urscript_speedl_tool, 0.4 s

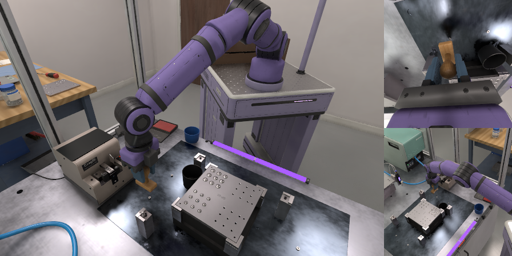R -132 445 430, 1 100 0, 56 0 83, 30. Camera 573, 1 56 83, 100 -1 0

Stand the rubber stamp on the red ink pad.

speedl(in_tool([0.099, 0.163, -0.086, 0.01, 0.00, -0.06]), a=5)
rq_move(194)
